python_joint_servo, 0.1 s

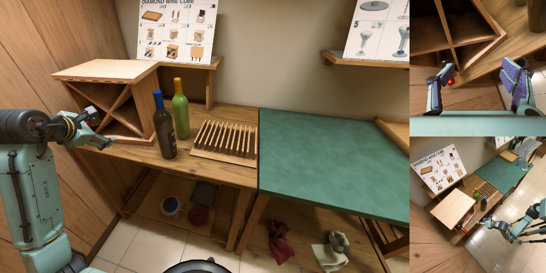R joints -73 59 31 112 -64 -100 -131, 715 302 185, 78 -5 -62, -52 -60 -61, 94. Torso joints 618. Base. Camera 241 -10 509, 78 -9 -63, -11 -99 0
arm.servo_j([-1.280, 1.036, 0.535, 1.962, -1.114, -1.746, -2.286])
arm.gripper.move(0.094)
torso.move(0.618)
base.move(0.000, 0.000, 0.000)

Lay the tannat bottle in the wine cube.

arm.servo_j([-1.274, 1.108, 0.561, 1.900, -1.292, -1.766, -2.389])
